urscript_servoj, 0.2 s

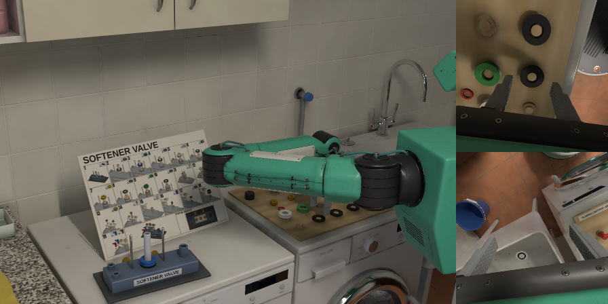R joints 81 66 -61 122 98 -110 56, 460 -333 216, 0 0 -100, 0 100 0, 110. L joints 82 53 -89 127 -97 88 -3, 449 205 58, 0 -1 -100, -97 -23 0, 58. Torso joints 605. Base. Camera -1030 911 869, 90 -25 -37, -26 -97 2
servoj([1.4210, 1.1589, -1.0652, 2.1249, 1.7171, -1.9135, 0.9761]) # right
rq_move(0) # right
servoj([1.4320, 0.9227, -1.5545, 2.2148, -1.6961, 1.5388, -0.0495]) # left
rq_move(121) # left
set_torso([0.605])
set_base([0.000, 0.000, 0.0000])

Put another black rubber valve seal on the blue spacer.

servoj([1.4203, 0.9247, -1.5761, 2.2129, -1.7198, 1.5180, -0.0509]) # left
set_base([0.000, 0.000, 0.0002])
